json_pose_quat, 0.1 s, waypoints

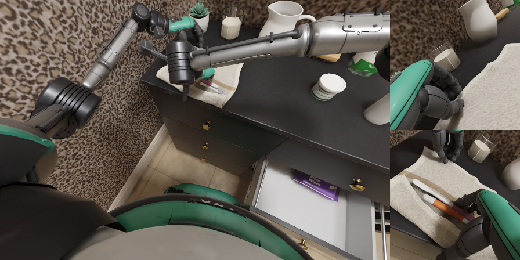R 474 124 867, 8 14 -99, 97 -24 4, 96, tips 15 -9 124, 21 102 126, 4 104 125, -13 102 121, -28 100 104. L 674 156 871, 17 -42 -89, -62 66 -43, 10, tips 15 -34 125, 21 -59 125, 4 -60 125, -12 -60 122, -28 -62 110. Base. Head 14 55. Camera 131 17 1249, 43 14 -89, 24 -97 -4
{"right": {"position": [0.474, 0.124, 0.867], "rotation": [0.031, -0.785, -0.614, -0.074], "gripper": 0.096, "thumb": [0.015, -0.009, 0.124], "index": [0.021, 0.102, 0.126], "middle": [0.004, 0.104, 0.125], "ring": [-0.013, 0.102, 0.121], "little": [-0.028, 0.100, 0.104]}, "left": {"position": [0.674, 0.156, 0.871], "rotation": [0.004, -0.342, 0.910, -0.233], "gripper": 0.010, "thumb": [0.015, -0.034, 0.125], "index": [0.021, -0.059, 0.125], "middle": [0.004, -0.060, 0.125], "ring": [-0.012, -0.060, 0.122], "little": [-0.028, -0.062, 0.110]}, "base": [0.000, 0.000, 0.000], "head": [0.243, 0.961]}

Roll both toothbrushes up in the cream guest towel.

{"right": {"position": [0.473, 0.124, 0.865], "rotation": [0.029, -0.785, -0.614, -0.074], "index": [0.021, 0.104, 0.126], "middle": [0.004, 0.107, 0.125], "ring": [-0.013, 0.105, 0.121], "little": [-0.028, 0.103, 0.103]}, "left": {"position": [0.674, 0.156, 0.865], "rotation": [0.001, -0.346, 0.910, -0.228], "gripper": 0.018, "thumb": [0.013, -0.027, 0.125], "index": [0.021, -0.060, 0.125], "middle": [0.004, -0.059, 0.125], "ring": [-0.013, -0.060, 0.122], "little": [-0.028, -0.063, 0.110]}, "head": [0.242, 0.959]}
